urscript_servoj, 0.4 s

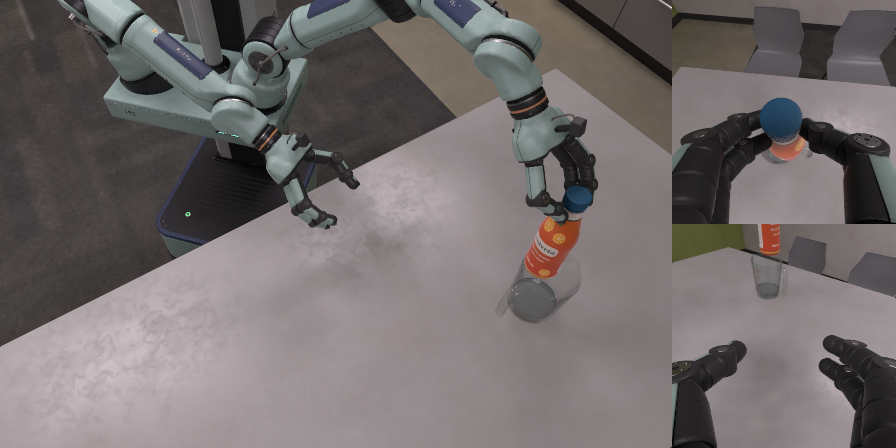R joints -45 60 19 82 142 -4 -82, 452 514 196, 19 83 -52, 98 -22 1, 89, tips 0 -57 177, 15 56 178, -15 55 178. L joints -92 -32 -105 55 -92 73 99, 472 926 364, 35 60 -72, 86 -50 0, 30, tips 0 27 177, 15 -26 178, -15 -25 177. Torso joints 381. Camera 1088 688 1085, -54 -15 -83, -27 96 0
servoj([-0.7842, 1.0425, 0.3323, 1.4354, 2.4721, -0.0634, -1.4226]) # right
rq_move(105) # right
set_thumb([0.000, -0.057, 0.177]) # right
set_index([0.015, 0.056, 0.178]) # right
set_middle([-0.015, 0.055, 0.178]) # right
servoj([-1.6118, -0.5517, -1.8245, 0.9674, -1.5986, 1.2777, 1.7272]) # left
rq_move(205) # left
set_thumb([0.000, 0.027, 0.177]) # left
set_index([0.015, -0.026, 0.178]) # left
set_middle([-0.015, -0.025, 0.177]) # left
set_torso([0.381])

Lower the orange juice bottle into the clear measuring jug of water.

servoj([-0.7753, 1.0430, 0.3495, 1.4282, 2.4764, -0.0937, -1.4180]) # right
rq_move(104) # right
set_middle([-0.015, 0.056, 0.178]) # right
servoj([-1.7123, -0.6118, -1.8765, 0.8064, -1.6314, 1.2973, 1.6405]) # left
rq_move(231) # left
set_thumb([0.000, 0.006, 0.169]) # left
set_index([0.015, -0.009, 0.172]) # left
set_middle([-0.015, -0.009, 0.172]) # left
